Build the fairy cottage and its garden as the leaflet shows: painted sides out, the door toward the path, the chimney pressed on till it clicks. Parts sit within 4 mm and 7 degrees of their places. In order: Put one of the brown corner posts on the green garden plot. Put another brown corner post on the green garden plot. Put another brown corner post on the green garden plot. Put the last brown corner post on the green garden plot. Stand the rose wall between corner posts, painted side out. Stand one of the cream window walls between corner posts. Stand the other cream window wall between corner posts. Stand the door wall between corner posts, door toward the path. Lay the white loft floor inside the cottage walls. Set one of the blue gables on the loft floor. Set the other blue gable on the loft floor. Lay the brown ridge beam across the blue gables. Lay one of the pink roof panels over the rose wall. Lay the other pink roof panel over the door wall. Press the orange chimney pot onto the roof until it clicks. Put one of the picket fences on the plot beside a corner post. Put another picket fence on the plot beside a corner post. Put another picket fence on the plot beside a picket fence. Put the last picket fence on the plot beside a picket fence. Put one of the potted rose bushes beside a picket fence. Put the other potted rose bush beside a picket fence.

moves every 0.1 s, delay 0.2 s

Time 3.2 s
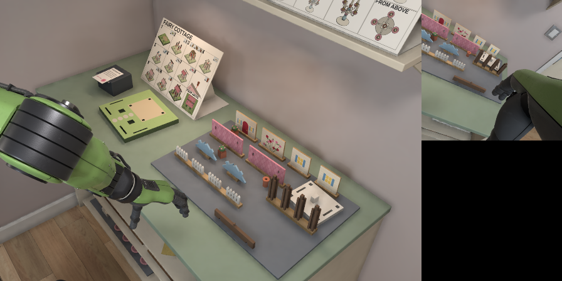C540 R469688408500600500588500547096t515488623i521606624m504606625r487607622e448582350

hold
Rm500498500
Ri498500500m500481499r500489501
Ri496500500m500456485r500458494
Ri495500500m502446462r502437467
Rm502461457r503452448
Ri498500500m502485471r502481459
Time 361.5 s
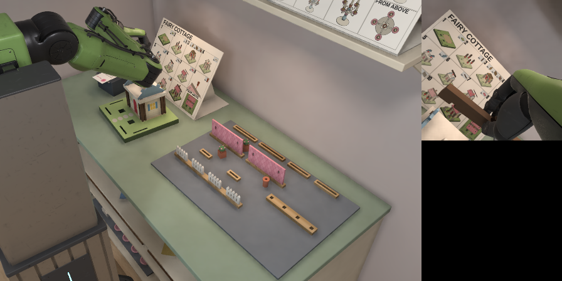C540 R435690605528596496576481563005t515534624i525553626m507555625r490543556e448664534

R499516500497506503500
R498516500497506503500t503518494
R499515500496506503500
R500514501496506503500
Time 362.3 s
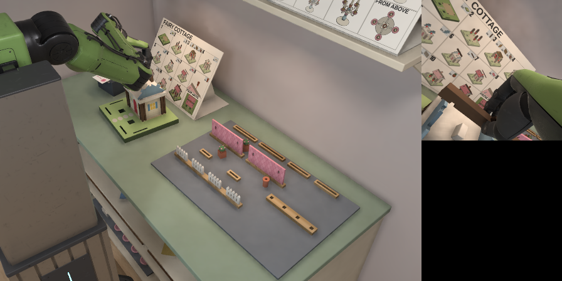C540 R435703605518597482586493550005t516534624i525553626m507554625r490543556e440669536

hold
hold
hold
hold
R500500501499499500500
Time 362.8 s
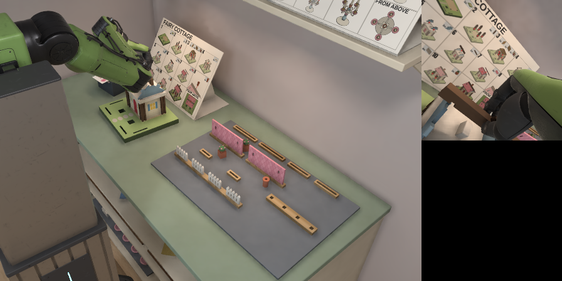C540 R435706605517597482586494550005t516534624i525553626m507554625r490543556e439670535

hold
R499501501499499500500
R499502501
R499504500
R500505500500500500500
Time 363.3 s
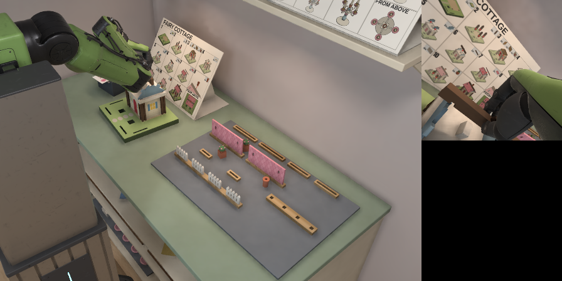C540 R435706605517597481586495552005t516534624i525553626m507554625r490543556e439670535

R500505499
R500505500500500500500
R499506500
R499505500
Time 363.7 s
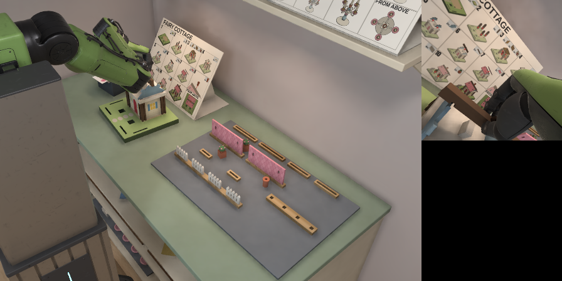C540 R435708605517597481585495552005t516534624i525553626m507554625r490543556e439670535

R499502500500500500500
R500500500
hold
hold
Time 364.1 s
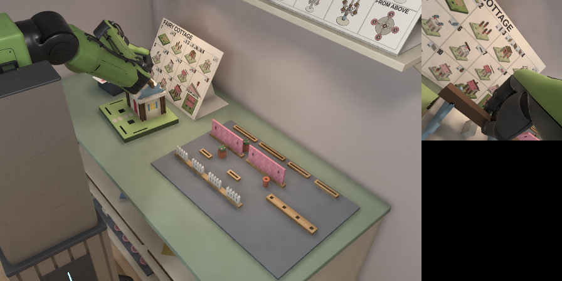C540 R434710605516597481585496552005t516534624i525553626m507554625r490543556e438671535

R500499499
R500499499500499500500
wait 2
R500500499
R500501499
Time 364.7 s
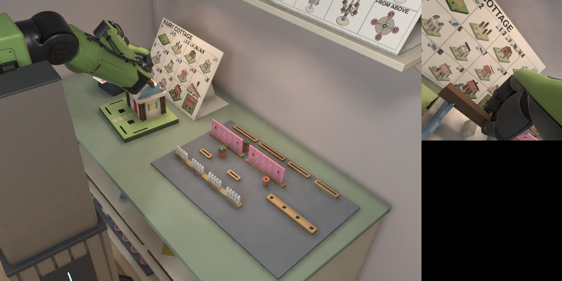C540 R435710605517597481585495553005t516534624i525553626m507554625r490543556e439671534

R500502500
R499503500e500504500
R499503500e500506501
R500503500t503518494i497490496e500506501
R500502500e500504500
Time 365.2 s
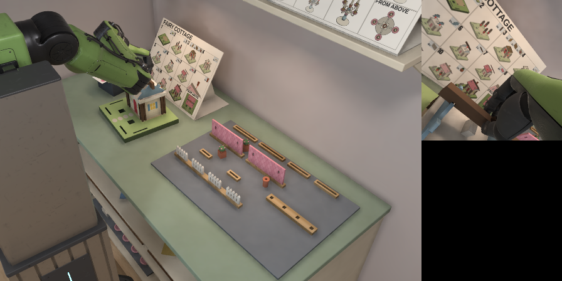C540 R435711605517597481585495553005t516534624i525553626m507554625r490543556e439671534

R500502500500500500500
hold
hold
hold
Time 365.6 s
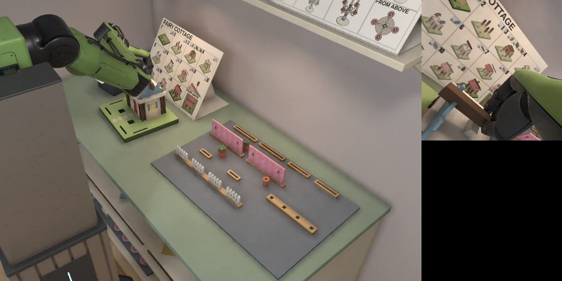C540 R435712605517597481585495553005t516534624i525553626m507554625r490543556e439673534

hold
hold
R500501499500501500500
R500502499
R500502500
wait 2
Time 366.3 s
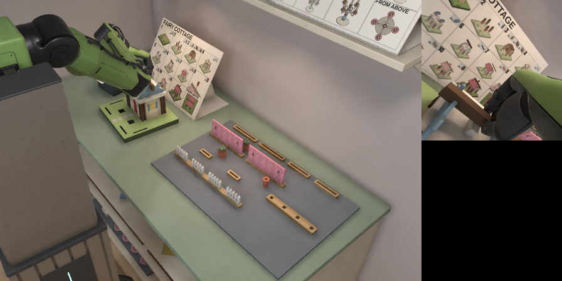C540 R435712605517597481585495552005t516534624i525553626m507554625r490543556e439673534

Rt502511497i498494498m499496498
Rt500502500i500499500m500499500
Rt500499500i500501500m500501500
Rt500498500i500502500m500502500
Rt500497500i500504500m500504500
Rt500495500i500508500m500508500r500499501
Rt500494500i500510500m500509500r500499505
Rt500498500r500498506
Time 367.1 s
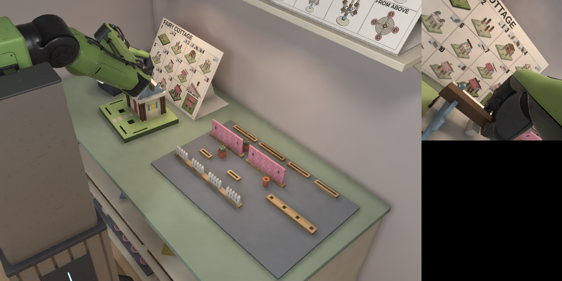C540 R435713605516597481585496552011t515531625i525556626m507557625r490543556e439673534

Ri499504500r500498506
Rr500499505
hold
hold
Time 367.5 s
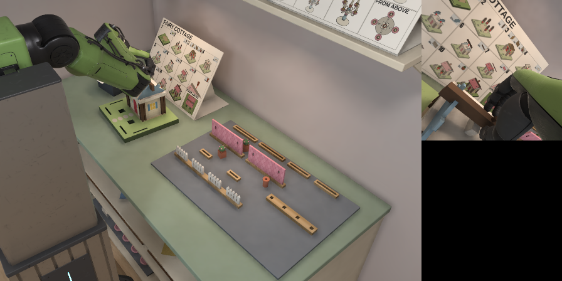C540 R435713605516597481585496552024t515527625i524566626m507566625r490540563e439673534

R500497500
R499492500
R499487500500500499500
R500483500
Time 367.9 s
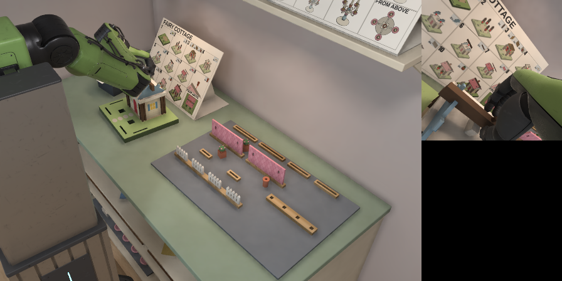C540 R435712605517597481585495552024t515527625i524566626m507566625r490540566e439673534

R500482499500500498500t500499500i500501500m500501500
R500483499501499498500
R500488500
R499494500
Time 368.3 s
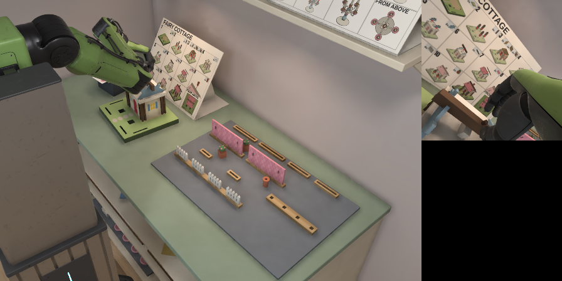C540 R435706605518597481585494552024t515527625i524566626m507566625r490540566e439671536

hold
hold
R500500500
R500496500e501497500
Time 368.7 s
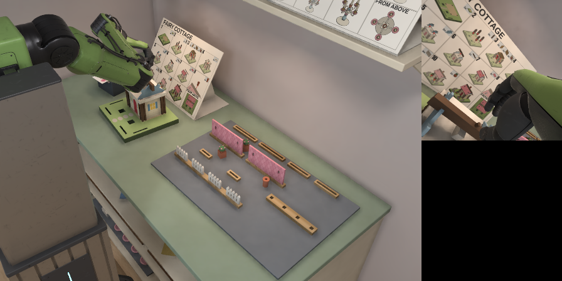C540 R434703605519597482585493553026t515526625i524567626m507567625r490540566e440670536

R500490500e501490500
R500485500e501485499
R500487499e501486499
R500493499
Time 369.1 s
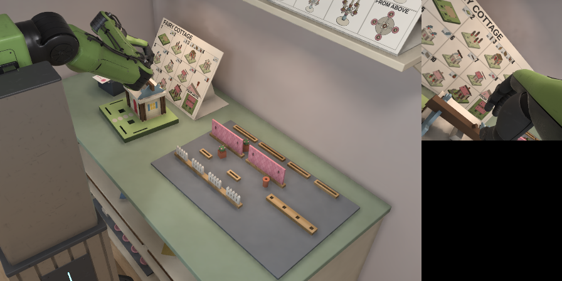C540 R435700605519596482585493553026t515526625i524567626m507567625r490540566e440669536

R500499500500499500500
hold
hold
hold
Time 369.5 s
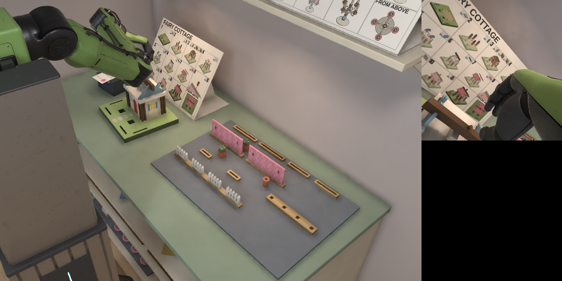C540 R435698605520596482584493553026t515526625i524567626m507567625r490540566e440665536

R499496498502498499500
R498493495503496498500
R496489492505493497500
R494485489506490496500
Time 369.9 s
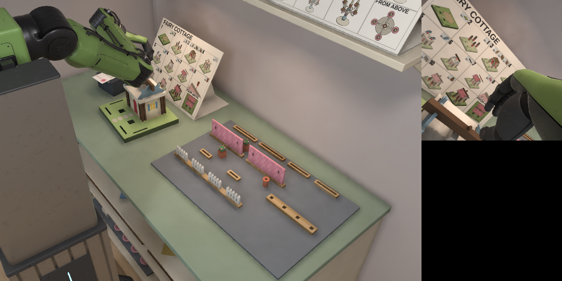C540 R434697605521597485583491555026t515526625i524567626m507567625r490540566e441665536

R491483485507487496500
R489483481506485495500
R492490474503484494500
R499498469498485492500
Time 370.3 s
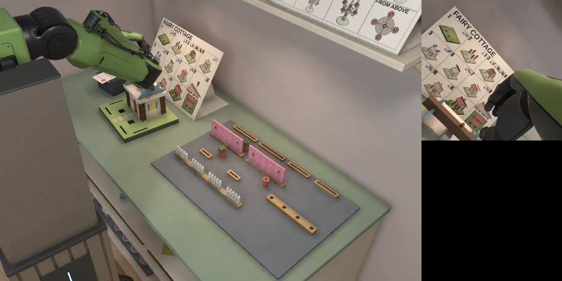C540 R432690600528596498572481566026t515526625i524567626m507567625r490540566e448664531

R510509469493488489500
R520517472489492488500
R526521475487496487500
R530521477486498487500
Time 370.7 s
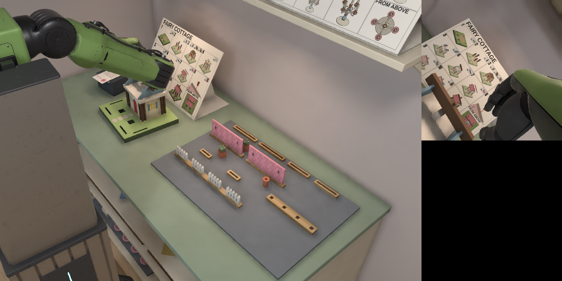C540 R434691587541591500554475580026t515526625i524567626m507567625r490540566e459660524

R532521478485500487500
R534519478485500487500
R535517478486501487500
R537516479486502487500
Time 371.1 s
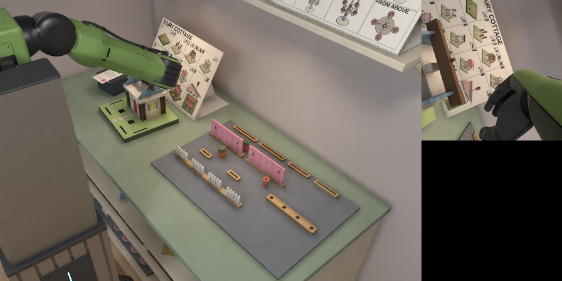C540 R448699577558580484548483586026t515526625i524567626m507567625r490540566e466656518

R538514479486503487500
R539512479486503487500
R540510479486503487500
R543509480486504488500
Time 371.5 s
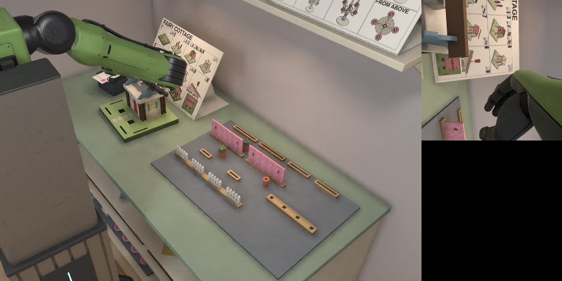C540 R464705567571563467548492587026t515526625i524567626m507567625r490540566e470653514

R546508482487505488500
R548508485488507489500
R544509493492509492500
R537510501497509495500
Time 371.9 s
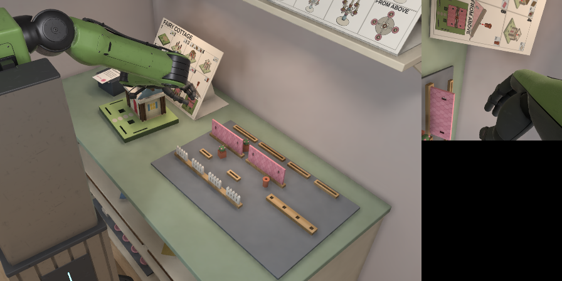C540 R484708558578541452553500585026t515526625i524567626m507567625r490540566e473651511

R527509507501508499500
R518509510503508501500
R511510512505507502500
R509510512506507503500
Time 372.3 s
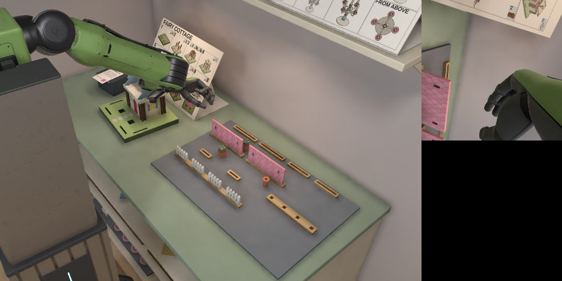C540 R498712559573534440564500577026t515526625i524567626m507567625r490540566e471653512

R508510511506506503500
R507512511505506504500
R505515509505505505500
R503518507505504505500
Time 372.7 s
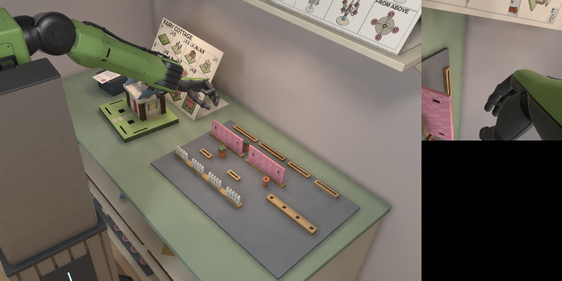C540 R502717563564541436572497570026t515526625i524567626m507567625r490540566e467657515

R502518503503502505500
R501516500502500504500
R500509500
hold
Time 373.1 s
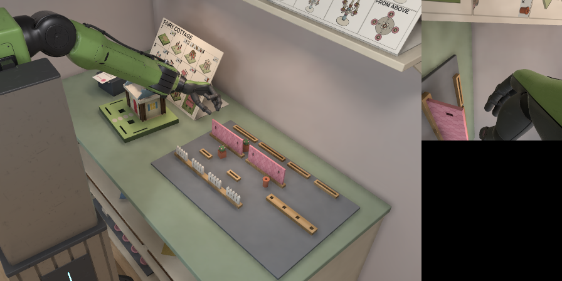C540 R503724565558549434576499565026t515526625i524567626m507567625r490540566e462661518

R499500500500500500500
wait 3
R500500500
hold
hold
R499500501499500501500
hold
hold
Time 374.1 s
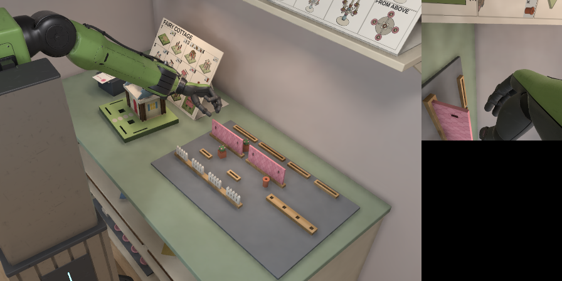C540 R503726566557550435575499566026t515526625i524567626m507567625r490540566e461662518

hold
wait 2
R500505500e500505500
R500513500e500513500
R500521500e499520500
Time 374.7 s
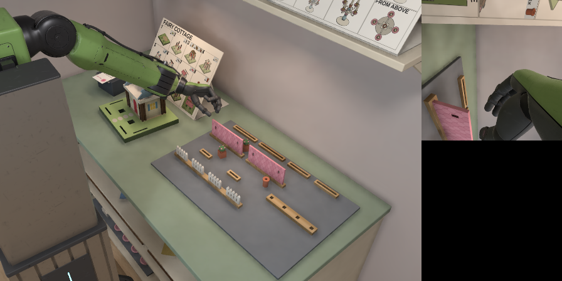C540 R503726566557550435575500566026t515526625i524567626m507567625r490540566e461662518

R500526500e499524500
R500527500e498525500
R499524501e499523500
R499518501e501521501
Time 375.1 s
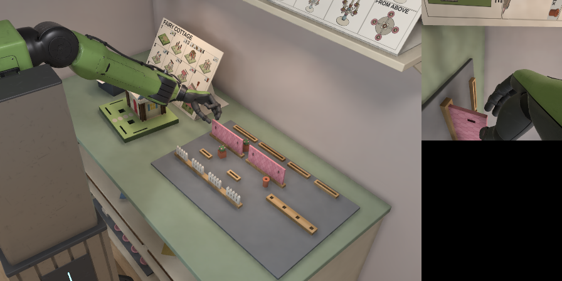C540 R503736566557550435575501566026t515526625i524567626m507567625r490540566e461670518

R499510501e501513500
R500503500
hold
hold
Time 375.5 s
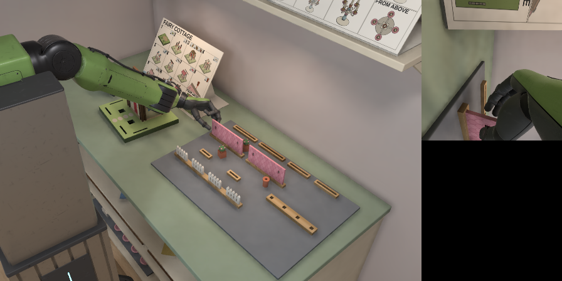C540 R503742566557550435575500566026t515526625i524567626m507567625r490540566e461678518

hold
Rt500504500i500496500m500498500
Rt500507500i500492500m500494500
hold
Rt500506499i500492499m500494499
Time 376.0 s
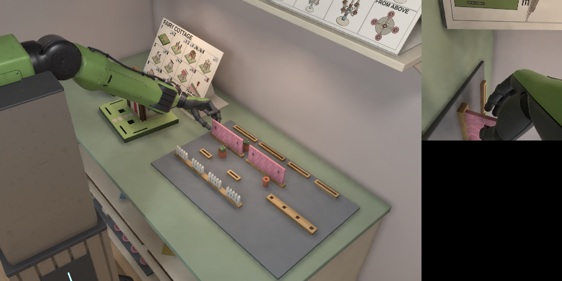C540 R503742566557550435575500566024t515527625i524566626m507567625r490540566e461678518

Rt500506499i500492499m500494499
Ri500493500m500495500
Rt500504500i500495499m500496500
Rt500498500i499499499m500496500
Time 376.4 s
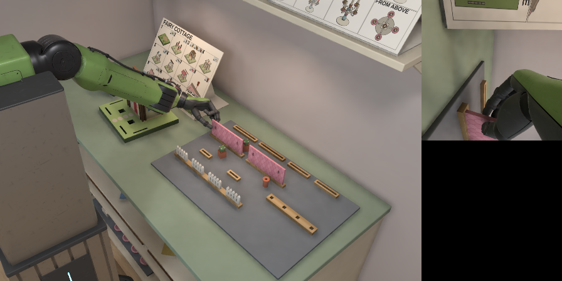C540 R503742566557550435575500566007t515535624i524556626m507559625r490540566e461678518

Ri499500499m500495500
Rt500504499i499497499m499500500
Rt500512497i499493498m499498498r500500499
Rt501519494i498490497m499496497r500500497
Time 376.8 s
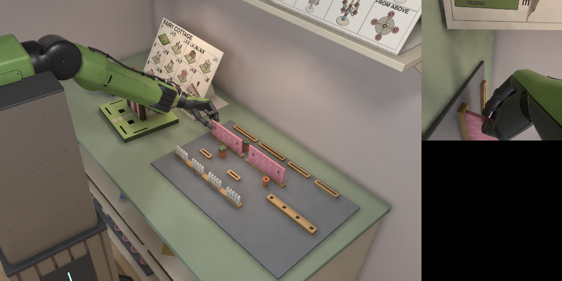C540 R503742566557550435575500566005t515534625i524554626m507553625r490540566e461678518

Rt502519493i497489496m500492496
Ri497488495r500500497
R500496499500501499500r500500497
R500492500500501498500
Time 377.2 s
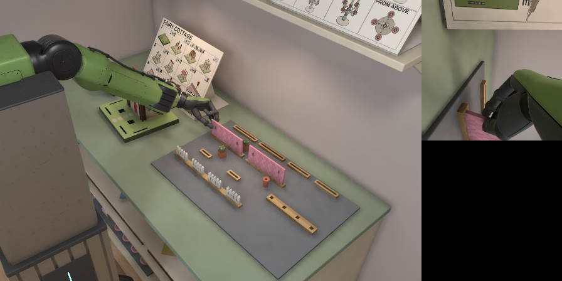C540 R503742566557550435575500566001t515537624i524554626m506554625r490540563e461678518

R499487500499500497500r500501497
R499482500498500496500
R500481500498501496500r500501497
R500484500498501496500
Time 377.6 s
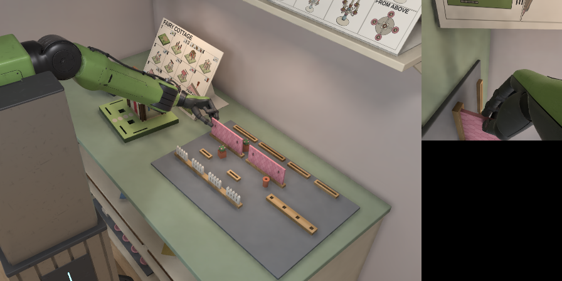C540 R503739566558548434576499565001t515537624i524553626m507553625r490541560e462677518

R500490500
R500495500r500501499
hold
hold
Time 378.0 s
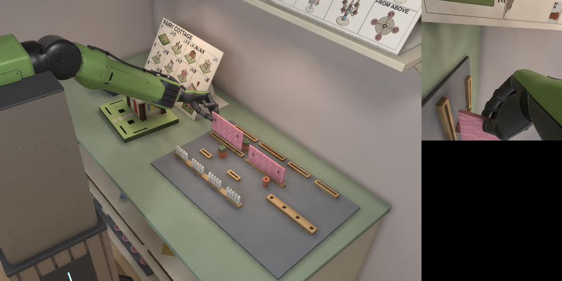C540 R503733566560544433576496565001t515537624i524552625m507554625r490542557e464675519

hold
hold
R501499500
hold
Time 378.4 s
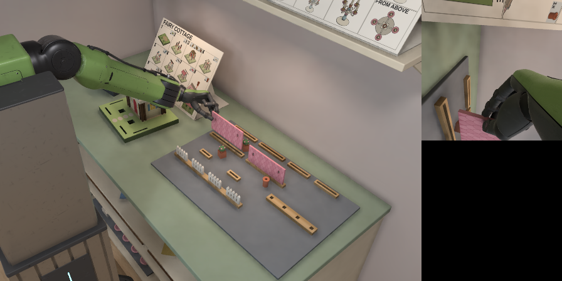C540 R503733566560544432576496565001t515537624i524552625m507554625r490543556e464675519

hold
hold
R501495499499498498500
R502489499498496497500
R503483498496492495500
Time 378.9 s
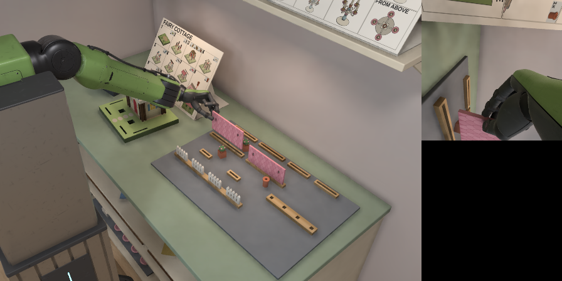C540 R503732566560543432576496565001t515537624i524552625m507554625r490543556e464674519

R503479498495490494500
R500476497494488493500
R497475497492486493500
R493477495491485493500
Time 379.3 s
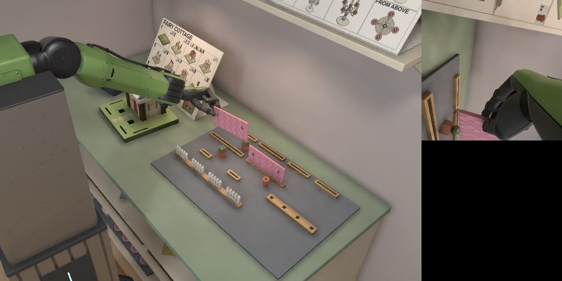C540 R505726566569536437569495573001t515537624i524552625m507554625r490543556e469669517

R490479494490486493500
R487482493489486494500
R485485492489486495500
R483486492489486495500t504518494
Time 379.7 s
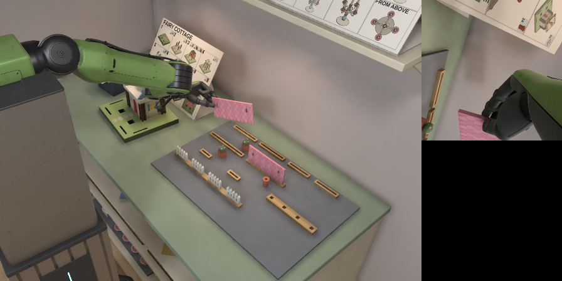C540 R503716565584522450551499586001t515537624i524552625m507554625r490543556e475659515

R480486493489486496500
R478488493488487496500
R476488493488487497500
R471486498489486497500
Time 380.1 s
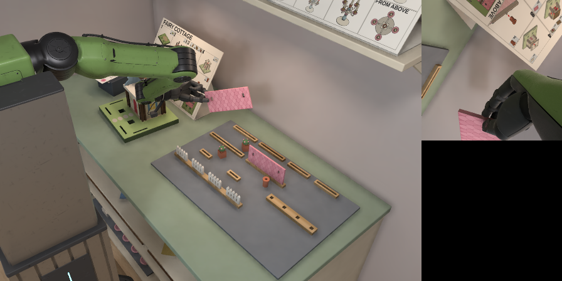C540 R496709562594509468531511594001t515537624i524552625m507554625r490543556e478648518

R467483506490486498500
R467479518494489498500
R469475528499492499500
R475472536504495500500
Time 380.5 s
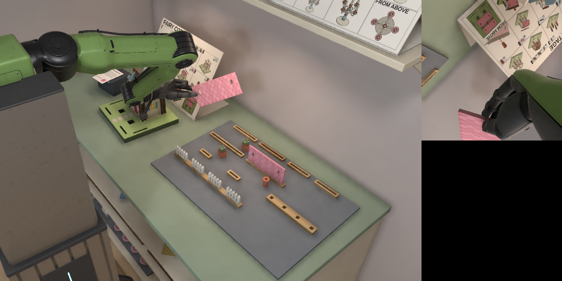C540 R484703562599501488512525596001t515537625i524552625m507554625r490543556e477640524

R480469540507497501500
R483467540508498501500
R482466538507496502500
R479466536505494502500
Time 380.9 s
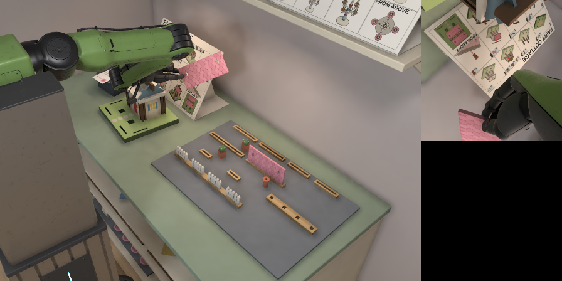C540 R473691577600501496504522597001t515537625i524552625m507554625r490543556e474638530

R476466535504491502500
R472468532503487502500
R468471529501484502500
R465476523499483501500
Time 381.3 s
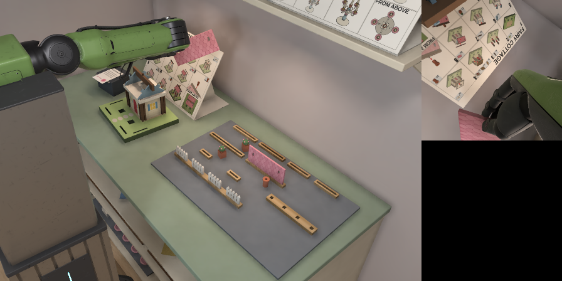C540 R464677593600505504495514599001t516537625i524552625m507554625r490543556e471634534

R464481518498482500500
R464485514498481499500
R464487511497481499500
R463491507496481499500
